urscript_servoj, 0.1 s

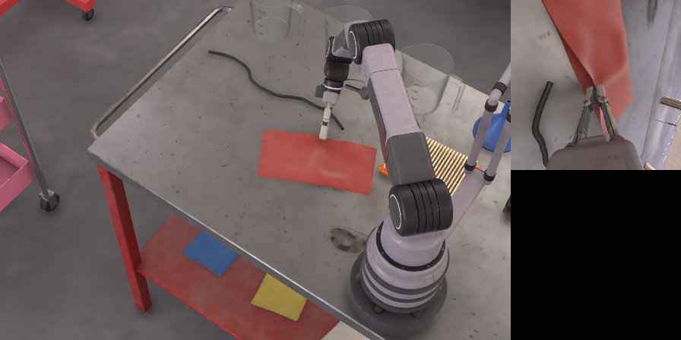R joints 43 75 72 17 70 -74, 350 -247 34, -22 58 -79, -27 74 62, 2. Camera -248 838 1656, 34 -46 -82, -81 -59 -1
servoj([0.7448, 1.3019, 1.2525, 0.3015, 1.2149, -1.2959])
rq_move(250)

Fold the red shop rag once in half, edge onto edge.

servoj([0.7369, 1.3053, 1.2429, 0.3060, 1.2201, -1.2894])
rq_move(255)
